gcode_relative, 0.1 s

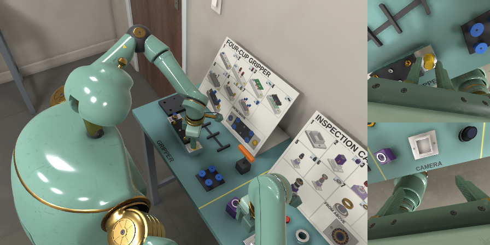R 375 -333 996, -1 0 -100, 0 -100 0, 110. L 462 106 863, 1 0 -100, -67 -74 0, 30. Base. Camera 30 -563 1828, 34 59 -73, 87 -50 0

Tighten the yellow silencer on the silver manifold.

T2 G91 G1 X0.0 Y0.1 Z0.0 A-0.4 B-0.1 C12.5 S29.5
